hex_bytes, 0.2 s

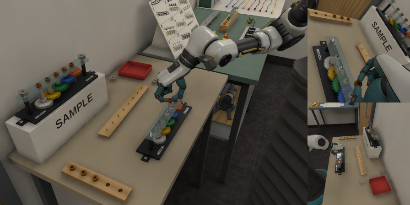R 52 507 696, 0 100 1, -97 0 -24, 4, tips 18 33 106, 18 59 108, 7 45 62, -10 42 56, -22 42 51. Base. Camera 608, 0 59 81, 100 0 0

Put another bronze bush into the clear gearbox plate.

7A6791869800800800FFF800800800800800800800800800800800800800800800800800800
